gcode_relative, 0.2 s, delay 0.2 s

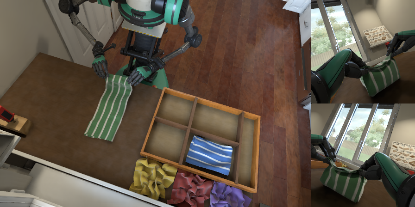R 476 -65 852, 64 59 -50, 54 12 83, 0, tips 14 41 125, 21 53 126, 3 49 125, -12 47 122, -27 49 109. L 464 67 849, 67 -54 -51, -54 12 -83, 0, tips 15 -35 126, 21 -49 125, 4 -49 126, -13 -47 122, -28 -48 110. Base. Camera 1045 342 1764, -47 -8 -88, -30 95 7

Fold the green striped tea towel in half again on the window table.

T1 G91 G1 X2.9 Y0.9 Z3.7 A0.2 B1.3 C0.0 S0.0
T2 G91 G1 X3.0 Y0.0 Z3.2 A-0.5 B1.3 C0.0 S0.0
